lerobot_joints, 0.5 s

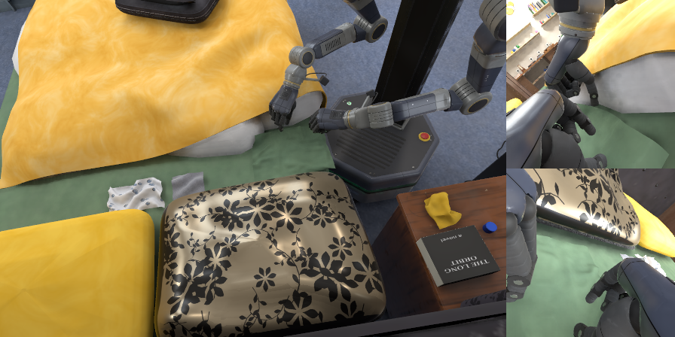R joints 21 -25 -1 117 26 -48 -36, 380 -234 60, 22 2 -97, 97 9 22, 16, tips 15 25 125, 16 68 125, 6 44 74, -10 40 66, -21 39 59. L joints -48 -3 10 96 43 -47 -52, 331 -129 61, 13 -37 -92, -27 88 -39, 14, tips 15 -26 124, 15 -68 125, 6 -43 75, -10 -40 66, -21 -39 60. Torso joints 349. Camera 955 196 1013, -33 -38 -86, -60 79 -12
{"right_j1.pos": 21.1, "right_j2.pos": -25.1, "right_j3.pos": -0.6, "right_j4.pos": 117.2, "right_j5.pos": 26.1, "right_j6.pos": -48.1, "right_j7.pos": -35.5, "right_grip.pos": 17, "right_thumb_x.pos": 14.9, "right_thumb_y.pos": 25.1, "right_thumb_z.pos": 124.7, "right_index_x.pos": 15.6, "right_index_y.pos": 68.4, "right_index_z.pos": 125.5, "right_middle_x.pos": 6.4, "right_middle_y.pos": 43.5, "right_middle_z.pos": 74.2, "right_ring_x.pos": -9.9, "right_ring_y.pos": 40.0, "right_ring_z.pos": 65.9, "right_little_x.pos": -21.3, "right_little_y.pos": 39.2, "right_little_z.pos": 59.3, "left_j1.pos": -47.5, "left_j2.pos": -3.4, "left_j3.pos": 9.9, "left_j4.pos": 96.5, "left_j5.pos": 43.4, "left_j6.pos": -46.7, "left_j7.pos": -52.3, "left_grip.pos": 15, "left_thumb_x.pos": 14.7, "left_thumb_y.pos": -26.0, "left_thumb_z.pos": 124.3, "left_index_x.pos": 15.5, "left_index_y.pos": -67.6, "left_index_z.pos": 125.4, "left_middle_x.pos": 5.8, "left_middle_y.pos": -43.3, "left_middle_z.pos": 74.9, "left_ring_x.pos": -9.7, "left_ring_y.pos": -39.9, "left_ring_z.pos": 66.1, "left_little_x.pos": -21.5, "left_little_y.pos": -39.0, "left_little_z.pos": 59.7, "t1.pos": 348.7}

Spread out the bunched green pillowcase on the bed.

{"right_j1.pos": -1.6, "right_j2.pos": -47.7, "right_j3.pos": 4.8, "right_j4.pos": 118.2, "right_j5.pos": 64.0, "right_j6.pos": -8.6, "right_j7.pos": -63.2, "right_grip.pos": 27, "right_thumb_x.pos": 14.9, "right_thumb_y.pos": 18.7, "right_thumb_z.pos": 124.6, "right_index_x.pos": 14.9, "right_index_y.pos": 75.6, "right_index_z.pos": 125.5, "right_middle_x.pos": 6.3, "right_middle_y.pos": 43.6, "right_middle_z.pos": 73.9, "right_ring_x.pos": -10.0, "right_ring_y.pos": 40.1, "right_ring_z.pos": 65.9, "right_little_x.pos": -21.1, "right_little_y.pos": 39.3, "right_little_z.pos": 60.0, "left_j1.pos": -44.0, "left_j2.pos": -14.1, "left_j3.pos": 13.4, "left_j4.pos": 101.0, "left_j5.pos": 63.9, "left_j6.pos": -36.0, "left_j7.pos": -67.5, "left_grip.pos": 27, "left_thumb_x.pos": 14.7, "left_thumb_y.pos": -18.1, "left_thumb_z.pos": 124.3, "left_index_x.pos": 15.3, "left_index_y.pos": -75.2, "left_index_z.pos": 125.4, "left_middle_x.pos": 5.7, "left_middle_y.pos": -43.1, "left_middle_z.pos": 74.8, "left_ring_x.pos": -9.7, "left_ring_y.pos": -39.9, "left_ring_z.pos": 66.2, "left_little_x.pos": -21.3, "left_little_y.pos": -39.1, "left_little_z.pos": 59.8, "t1.pos": 348.7}
